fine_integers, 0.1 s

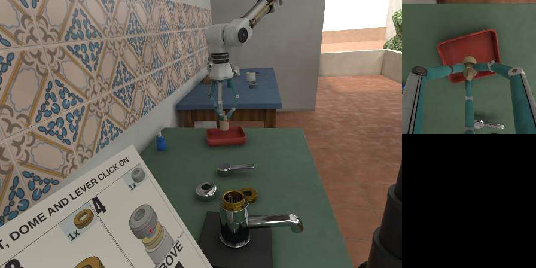R 393 -481 101, 0 0 -100, -62 78 0, 19, tips 0 -15 199, 14 8 199, -15 9 199. Base. Camera 596 433 426, -11 -92 -39, -98 15 -8
39335,-48064,10064,-10339,29646,6,1910,0,-1473,19888,1367,827,19902,-1459,900,19899,0,0,0

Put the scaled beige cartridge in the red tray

39312,-48032,7012,-10344,29646,6,436,0,-49,19452,-705,-302,19005,715,-322,19000,-6,2,1
